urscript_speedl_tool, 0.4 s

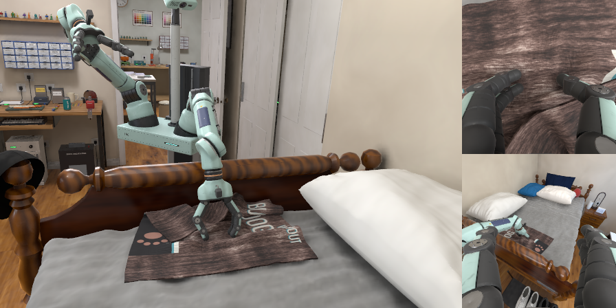R -428 76 1223, 63 39 -67, -73 0 -69, 152, tips 0 -92 177, 15 91 178, -15 91 178. L -9 615 997, 14 95 -28, -96 6 -28, 66, tips 0 46 177, 15 -43 179, -15 -43 178. Camera 1526, 2 32 95, 100 -5 0

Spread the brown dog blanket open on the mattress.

speedl(in_tool([0.000, 0.000, 0.000, 0.00, 0.00, 0.00]), a=5) # right
rq_move(0) # right
set_thumb([0.000, 0.000, 0.000]) # right
set_index([0.000, 0.000, 0.000]) # right
set_middle([0.000, 0.000, 0.000]) # right
speedl(in_tool([-0.003, -0.005, -0.071, -0.01, -0.08, 0.00]), a=5) # left
rq_move(146) # left
set_thumb([0.000, -0.003, 0.001]) # left
set_index([0.000, 0.000, 0.000]) # left
set_middle([0.000, 0.000, 0.000]) # left
